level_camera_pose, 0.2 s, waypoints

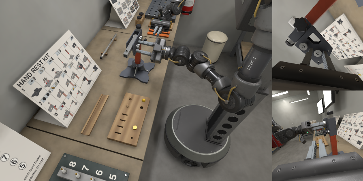R 119 546 875, -33 0 -94, -94 -1 33, 10. L 22 520 717, -94 0 33, -27 57 -77, 33. Base. Camera 771, 1 77 64, 100 -1 0
R530636469467500406406499533010 L505630429406500533473557423033 B500500500

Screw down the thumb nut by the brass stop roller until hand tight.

R530637469467500406406499533010 L506630429406500533475564428033
